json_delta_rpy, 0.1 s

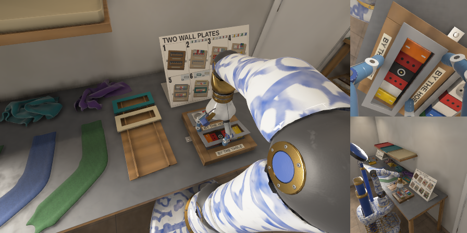R 279 -107 66, -17 -4 -99, 99 4 -17, 103, tips 0 -52 148, 54 33 147, -54 33 146. Base. Head -16 50. Camera 14 130 535, 62 -18 -77, -28 -96 0

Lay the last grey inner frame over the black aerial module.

{"arm": {"position": {"x": -0.2, "y": 0.0, "z": -2.4}, "grip": 0.62}}
